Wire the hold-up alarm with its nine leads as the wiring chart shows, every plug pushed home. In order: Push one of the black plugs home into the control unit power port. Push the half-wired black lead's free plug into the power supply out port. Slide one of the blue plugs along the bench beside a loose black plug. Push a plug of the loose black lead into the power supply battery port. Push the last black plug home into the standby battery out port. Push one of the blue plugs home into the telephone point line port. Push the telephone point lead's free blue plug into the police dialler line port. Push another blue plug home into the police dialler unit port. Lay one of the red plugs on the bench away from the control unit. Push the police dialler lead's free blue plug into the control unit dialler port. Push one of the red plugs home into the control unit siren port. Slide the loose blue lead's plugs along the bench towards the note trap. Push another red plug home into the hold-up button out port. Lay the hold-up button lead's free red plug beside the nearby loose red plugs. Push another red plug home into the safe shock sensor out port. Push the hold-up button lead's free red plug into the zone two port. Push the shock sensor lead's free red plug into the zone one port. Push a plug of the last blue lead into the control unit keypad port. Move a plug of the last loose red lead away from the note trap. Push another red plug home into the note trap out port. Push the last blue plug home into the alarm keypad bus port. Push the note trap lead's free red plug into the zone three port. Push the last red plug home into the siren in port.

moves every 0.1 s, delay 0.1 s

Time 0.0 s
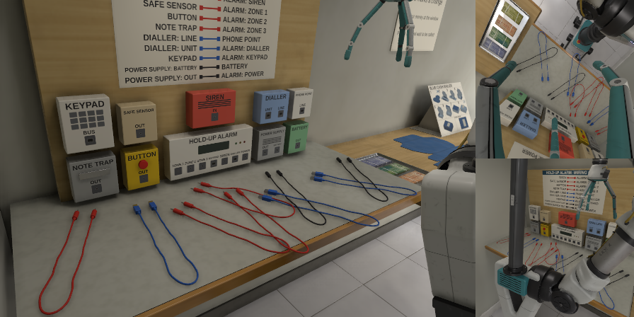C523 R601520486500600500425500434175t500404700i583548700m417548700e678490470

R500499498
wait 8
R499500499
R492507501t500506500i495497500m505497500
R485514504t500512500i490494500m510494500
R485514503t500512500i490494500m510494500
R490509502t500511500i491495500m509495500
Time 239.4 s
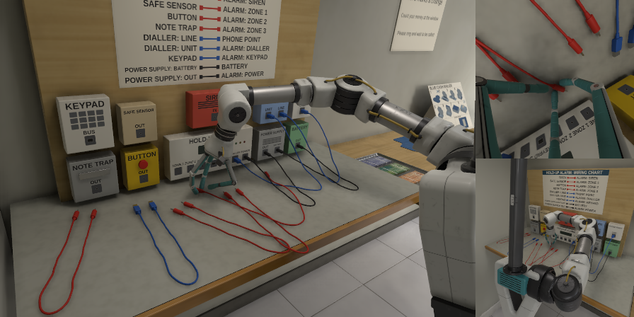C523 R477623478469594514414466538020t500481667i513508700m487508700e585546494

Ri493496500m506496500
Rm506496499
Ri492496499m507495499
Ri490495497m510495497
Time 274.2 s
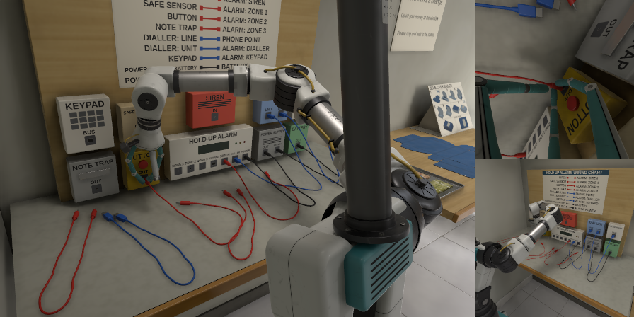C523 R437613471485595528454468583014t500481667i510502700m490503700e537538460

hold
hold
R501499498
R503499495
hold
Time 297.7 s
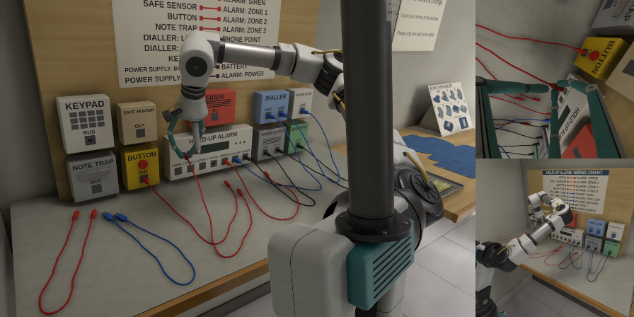C523 R463588466486594531459466585015t500481667i510506701m490505701e560527462

R452468483500489501500
R456471487501490501500
R460476491501491500500
R468484498
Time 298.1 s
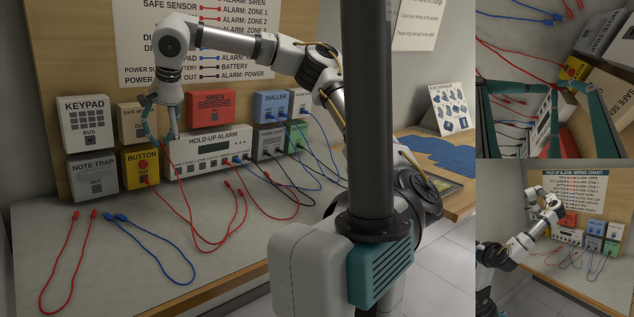C523 R448578462483594529450466580015t500481667i510506701m490505701e548524457

R477490505
R487496506500499501500
R494498504
hold
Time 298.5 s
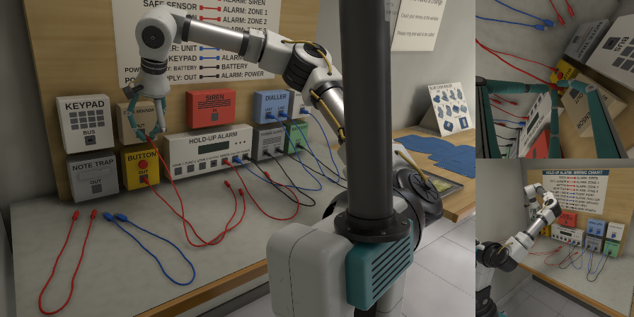C523 R442576464482594528448466578015t500481667i510506701m490505701e543524455

hold
hold
hold
hold
R496498505498499498500
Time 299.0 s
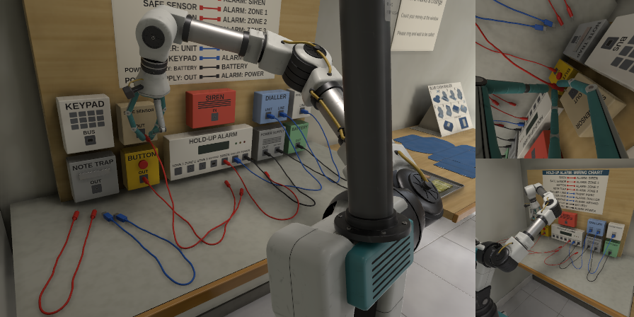C523 R442576464481594529448466578015t500481667i510506701m490505701e543524455

R492498511496499497500
R490499512496499497500
R492500509
R495499505
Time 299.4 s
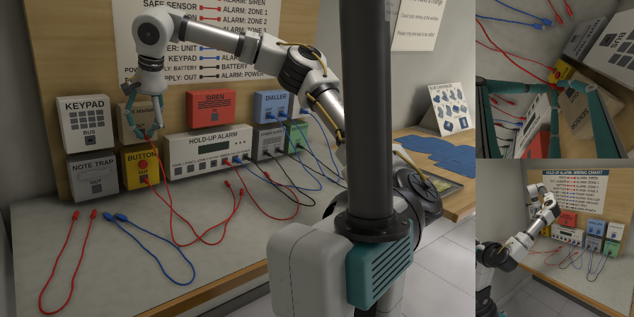C523 R440577467484596525446471579015t500481667i510506701m490505701e539526455

R497499503
R497499503
R497499503
hold
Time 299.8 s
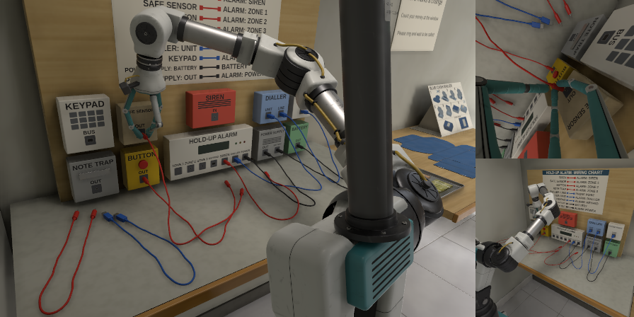C523 R439577469484596524446471579015t500481667i510506701m490505701e538526455

hold
hold
hold
R499498500
R498498502
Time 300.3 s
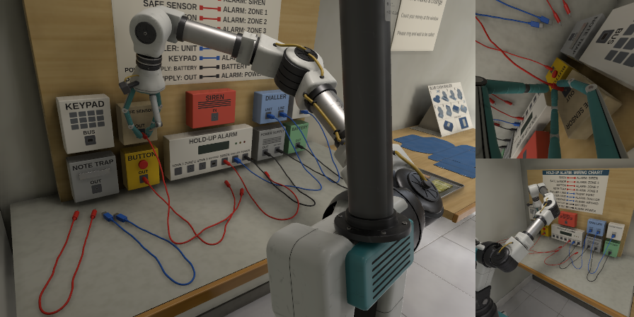C523 R439576469484596525446471579015t500481667i510505701m490505701e538526454

R497497503
R496498504
R496498504
R497499504
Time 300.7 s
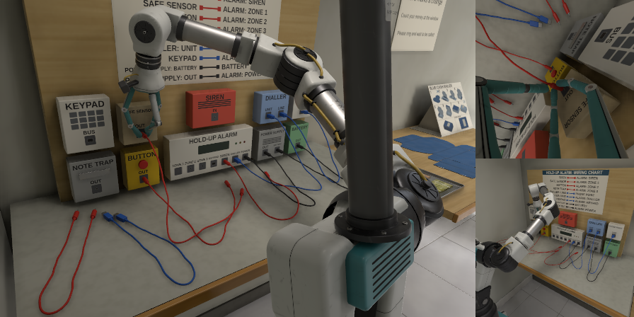C523 R438576470484596524446471579014t500481667i510504701m490503701e537527454

R498499503
hold
hold
hold
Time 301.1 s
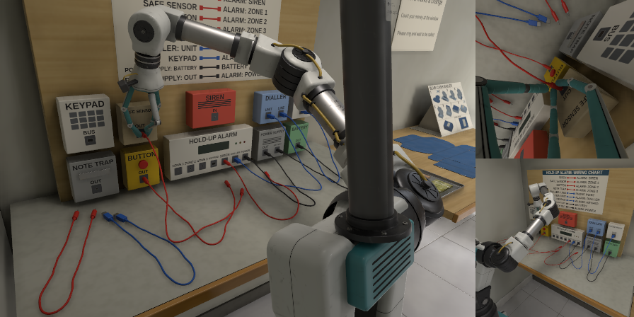C523 R437576471484596524446471579014t500481667i510502700m490502700e537527454

hold
R501499497
R503499495
R503499494
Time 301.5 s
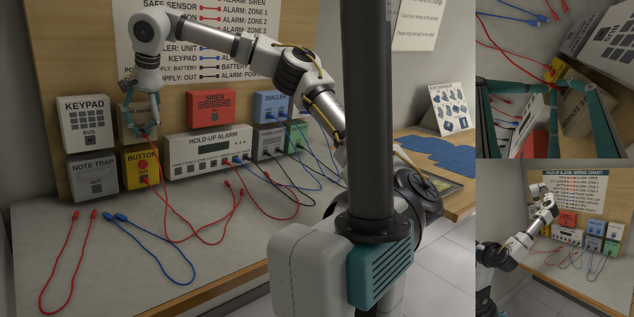C523 R438576471484596524446471579014t500481667i510503701m490503701e537527454

hold
hold
hold
hold
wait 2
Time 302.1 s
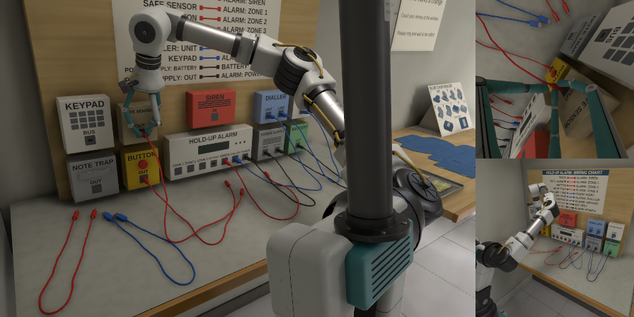C523 R438576470484596525446470579015t500481667i510506701m490506701e538526454

R501498497
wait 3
Ri505503500m495503500
Ri506503500m494503500
Ri505503499m495503499
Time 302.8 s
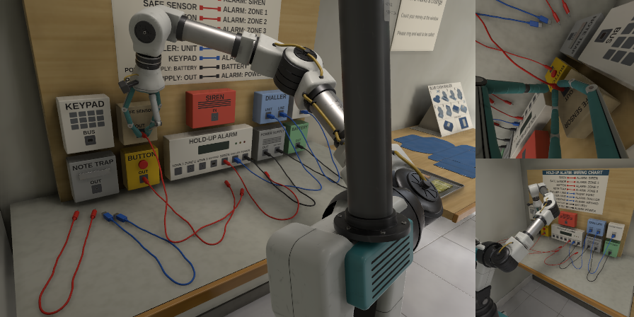C523 R438576470484596525446470579019t500481667i512508701m488508701e538526454

Ri504502499m496502499
Ri501500499m499500499
hold
Ri499499500m501499500
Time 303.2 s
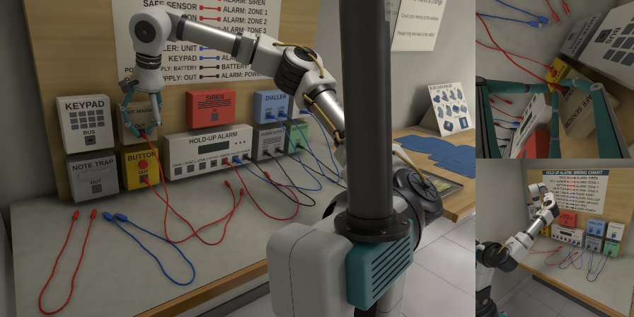C523 R438576470484596525446470579024t500481667i515509700m485509700e538526454

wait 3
R504502492502500502500
R507505488504501503500
R508504487504501503500
Ri500499499
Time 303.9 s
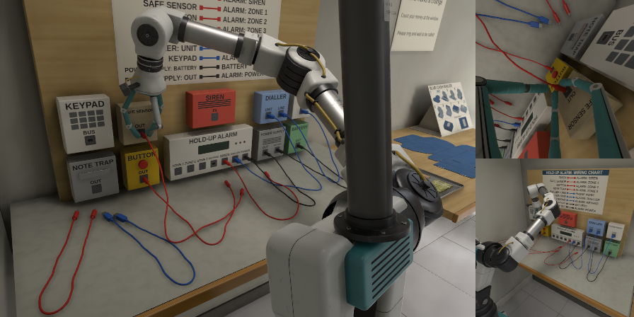C523 R440577467481594528447467578024t500481667i515509700m485509700e541526455

hold
R500500498
hold
hold
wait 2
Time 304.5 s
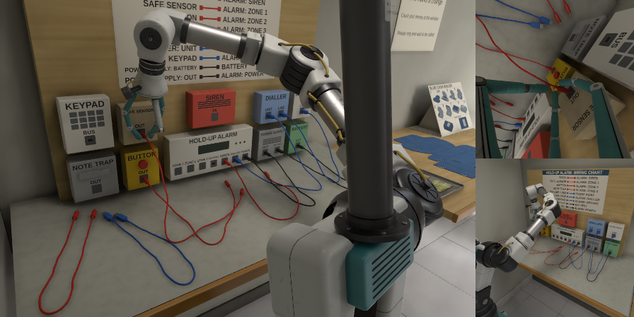C523 R440577467481594528448466578023t500481667i515508699m485509700e541526456

R499499499
hold
hold
R500499499
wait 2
Ri491495498m511493497
hold
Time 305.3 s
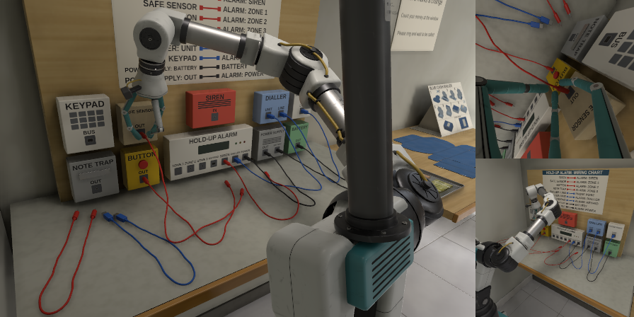C523 R440577467481594528448466578023t500481667i515508699m485509700e541526456

Ri491495498m510494497
Ri491495498m510495497
Ri491496498m511495496
Ri489496497m512495495
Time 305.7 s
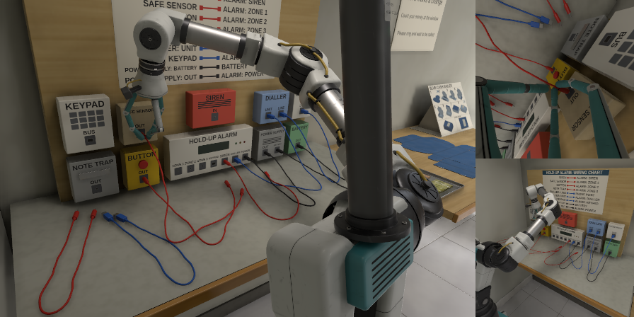C523 R440577467481594528448466578011t500481667i508504698m493503698e541526456

Ri487496495m513495494
Ri486496495m514496495
Ri485497495m514497495
Ri485498494m515498494
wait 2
R499498500
R498497502
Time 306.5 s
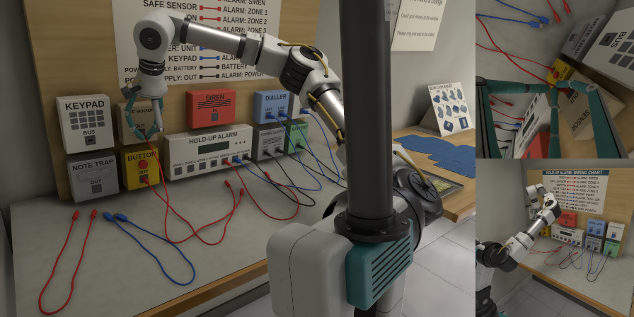C523 R440577467481594528448466578010t500481667i508504698m494503698e541526455

R496496505
R494496508
R492496510
R491496512
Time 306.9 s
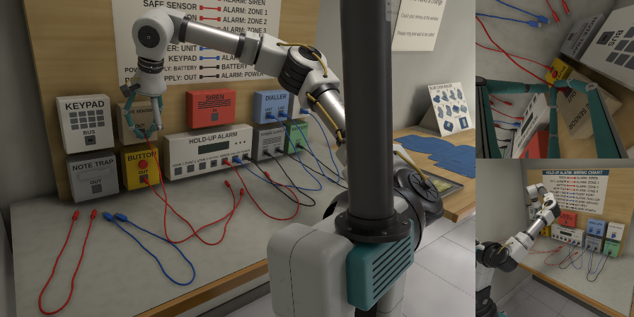C523 R439576469481594528447466578009t500481667i508498697m494498696e540526455

R490497513
R489497514i489506498m514506497
R490499513i491510500m510509499
R492500513i489509498m512510498
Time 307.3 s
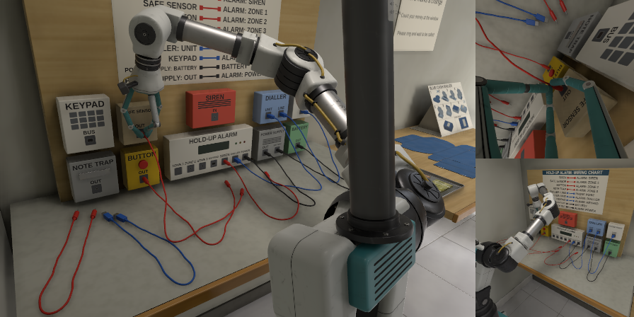C523 R437576471482595527447467578018t500481667i507488694m494487694e537527454

R494501512502501501500
R496500511
R496499509i489514500
R496497506
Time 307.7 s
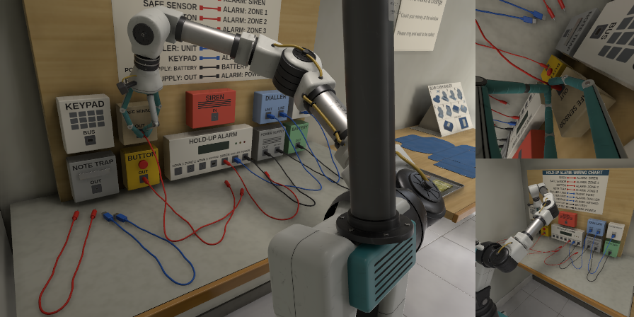C523 R436576472482594528447467578020t500481667i507487693m494486693e537527454

R496497505
R496499504
R501500498e504498501
R506501491e510495502
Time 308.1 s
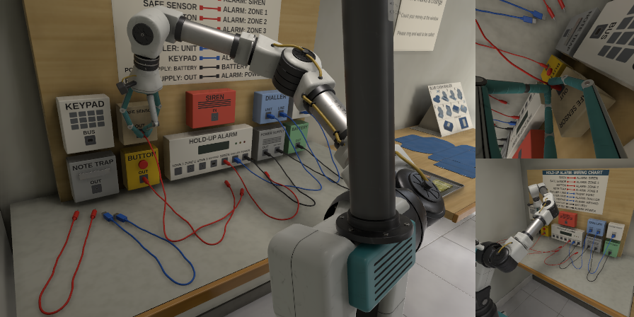C523 R436576472482594528447467578020t500481667i507487694m494486693e537527454

R510501487e513496504
R511501485e511497504
R508501488i488504497m512504497
R505500490i487498495m512497495
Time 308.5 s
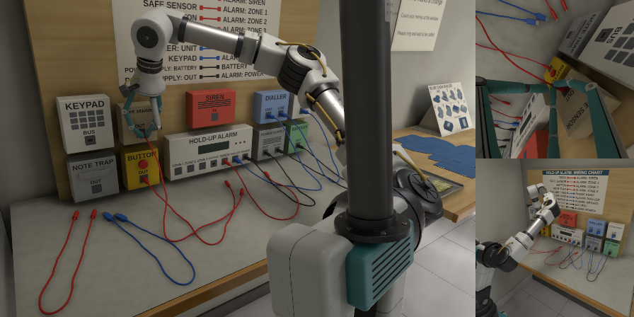C523 R439577469481594529448465578009t500481667i507502697m494502697e540525455

R503499493m513493494
Ri489496496m512494495
Ri490498496m512497495
Ri490500497m511499496
hold
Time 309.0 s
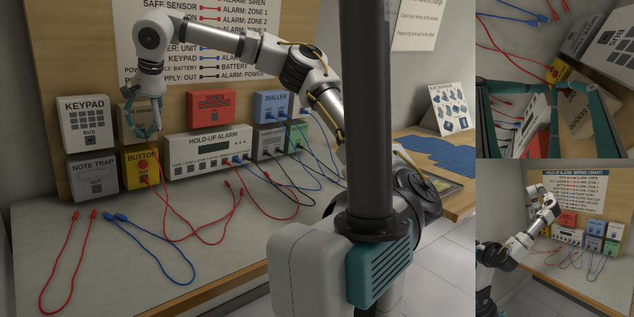C523 R439577468481594529448465578009t500481667i506504697m495503697e541525455

hold
Ri506502499m495502499
hold
Ri506500498m494501498
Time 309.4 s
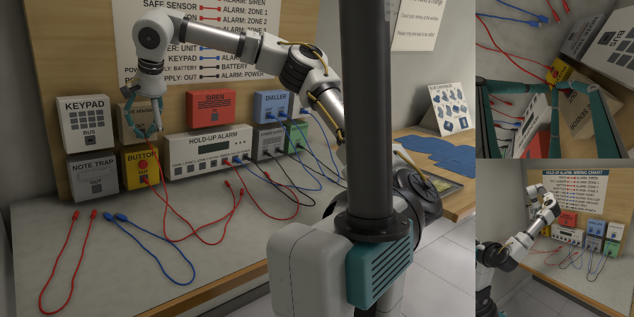C523 R440577467481594529448466578014t500481667i510506696m492505696e541525455

Ri507503501m491504501
Ri504503502m494504502
Ri502502503m498502503
Ri500501502m500501502
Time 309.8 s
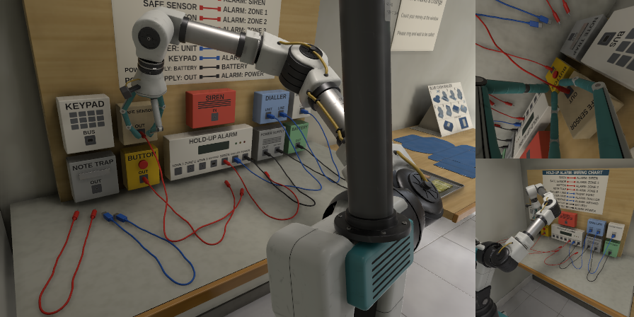C523 R439577467481594529448466578024t500481667i516509698m485509698e541525455

Rm501500502
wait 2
R506489494
R513480490500501500500
R531477487500502500500
